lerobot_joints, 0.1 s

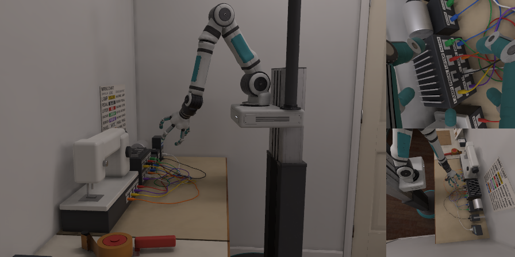R joints -14 23 143 78 -41 -162, 472 -63 266, 45 -55 -71, 10 82 -57, 106, tips 0 -61 146, 58 -19 147, 36 49 146, -36 49 147, -58 -19 147. Torso joints 814. Base. Camera 384 1657 561, -1 -99 -15, -100 1 0
{"j1.pos": -13.8, "j2.pos": 23.4, "j3.pos": 143.3, "j4.pos": 77.8, "j5.pos": -40.7, "j6.pos": -162.0, "grip.pos": 67, "thumb_x.pos": 0.0, "thumb_y.pos": -60.8, "thumb_z.pos": 146.3, "index_x.pos": 58.2, "index_y.pos": -18.6, "index_z.pos": 146.8, "middle_x.pos": 35.7, "middle_y.pos": 49.4, "middle_z.pos": 146.5, "ring_x.pos": -35.8, "ring_y.pos": 49.4, "ring_z.pos": 146.7, "little_x.pos": -57.9, "little_y.pos": -18.9, "little_z.pos": 146.8, "t1.pos": 813.8, "forward.pos": 0.0, "left.pos": 0.0, "turn_left.pos": 0.0}

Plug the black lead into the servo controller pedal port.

{"done": true}
